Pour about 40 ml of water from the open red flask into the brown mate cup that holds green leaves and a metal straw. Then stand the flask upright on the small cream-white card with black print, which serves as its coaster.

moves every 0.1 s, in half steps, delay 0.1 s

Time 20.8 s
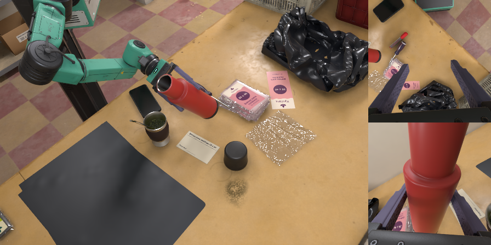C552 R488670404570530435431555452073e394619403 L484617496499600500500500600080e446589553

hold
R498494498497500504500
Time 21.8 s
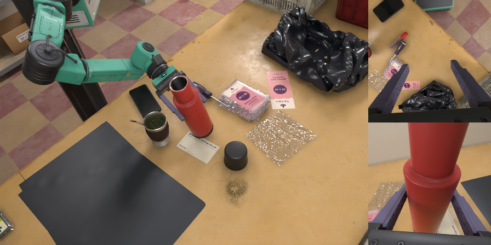C552 R490671393559536428420519444073e396619403 L484617496499600500500500600080e446589553

R503508476484500517500
R499512484489500512500
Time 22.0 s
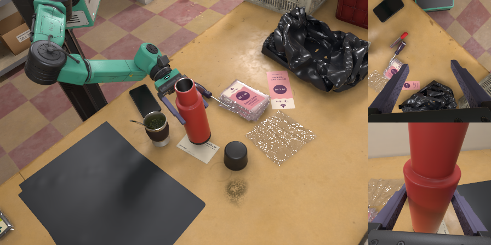C552 R491672389556536425418508443073e397620404 L484617496499600500500500600080e446589553

R498514489494500509500
R497514495495500505500
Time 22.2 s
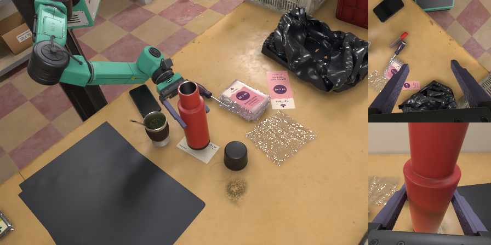C552 R491674387554536424418502443073e399620404 L484617496499600500500500600080e446589553

R498512500
R500508502
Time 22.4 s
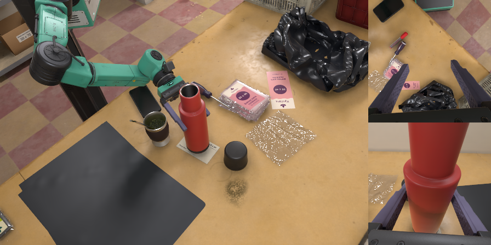C552 R491676386554536423418500443073e400621404 L484617496499600500500500600080e446589553

R500506502
R497502504
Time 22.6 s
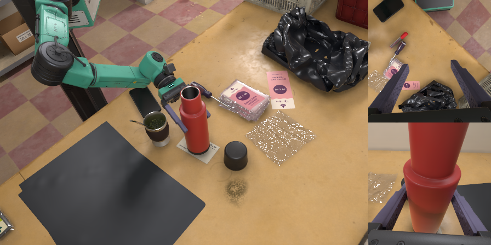C552 R492677386554536423418500443073e401622404 L484617496499600500500500600080e446589553

R495500505
hold
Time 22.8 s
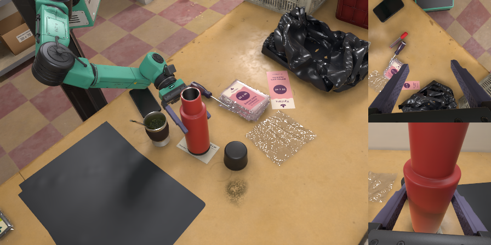C552 R492678386554536424418500443073e401622404 L484617496499600500500500600080e446589553

R497496504
hold
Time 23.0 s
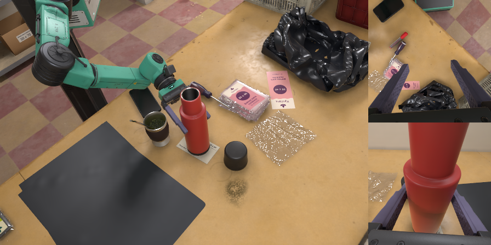C552 R491679386554536424418500443073e401622404 L484617496499600500500500600080e446589553

hold
hold
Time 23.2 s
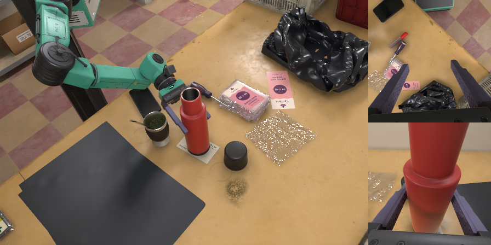C552 R492679386554536424418500443073e401622404 L484617496499600500500500600080e446589553

hold
R495492503
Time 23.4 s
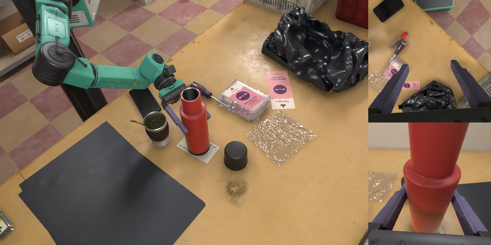C552 R492679386554536424418500443073e401622404 L484617496499600500500500600080e446589553

R495490505
hold
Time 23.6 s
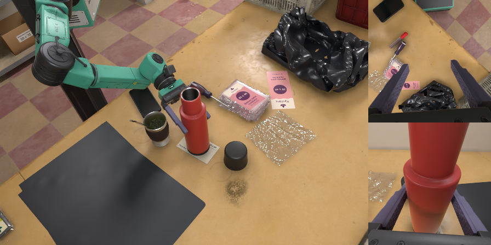C552 R491679386554536424418500443073e401622404 L484617496499600500500500600080e446589553

hold
hold
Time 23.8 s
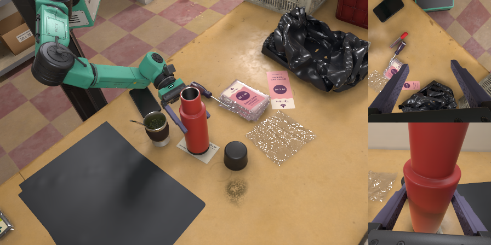C552 R491679387554536424418500443073e401622404 L484617496499600500500500600080e446589553

R497496504500500500514
hold
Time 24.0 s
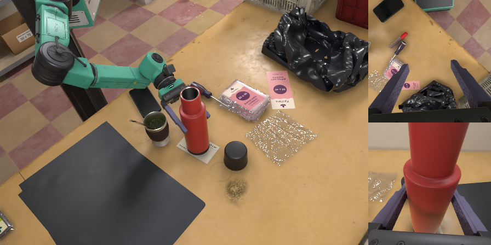C552 R491679387554536424418500443073e401622404 L484617496499600500500500600080e446589553

hold
hold
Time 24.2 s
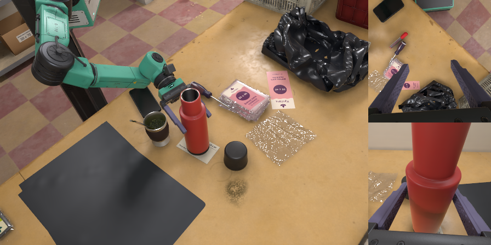C552 R491678387554536424418500443080e401622404 L484617496499600500500500600080e446589553

R495500505
R489500512
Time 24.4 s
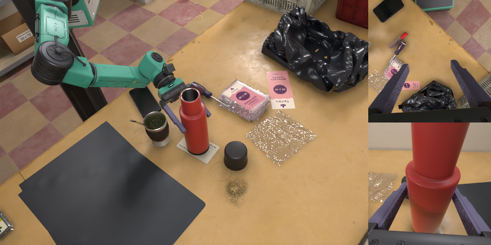C552 R491678387554536424418500443080e401622404 L484617496499600500500500600080e446589553

R480494527
R466484546
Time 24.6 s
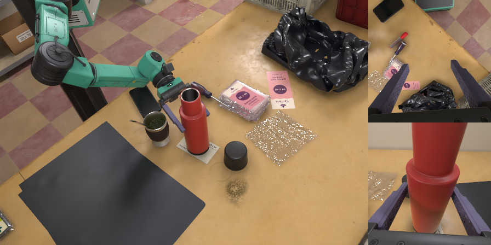C552 R490678389554536424418500443080e401622404 L484617496499600500500500600080e446589552

R456474558
R453462564
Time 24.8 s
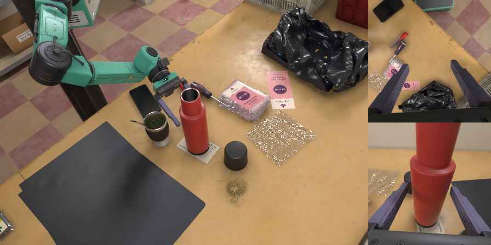C552 R486676394554536424418500442080e399621404 L484617496499600500500500600080e446589552

R457450563
R467442553
